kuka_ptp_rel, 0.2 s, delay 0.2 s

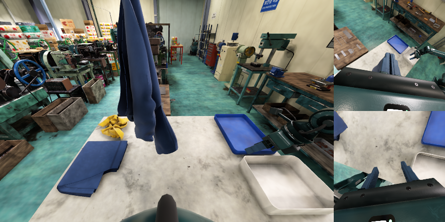R joints 87 92 -90 121 -80 64 1, 385 -341 275, 26 35 -90, 45 -87 -20, 63. L joints 153 34 -107 71 -38 71 -8, 469 100 772, 51 -63 -59, -79 -62 -2, 2. Torso joints 503. Base. Head 0 36. Camera 117 0 647, 81 0 -59, 0 -100 0

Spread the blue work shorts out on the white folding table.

R: PTP_REL {A1 0.09, A2 -0.03, A3 0.27, A4 -0.05, A5 3.28, A6 -2.30, A7 -5.03}
R: GRIP(67.7)
L: PTP_REL {A1 1.42, A2 -0.21, A3 -1.71, A4 2.11, A5 -3.86, A6 -2.12, A7 6.20}
L: GRIP(0.1)
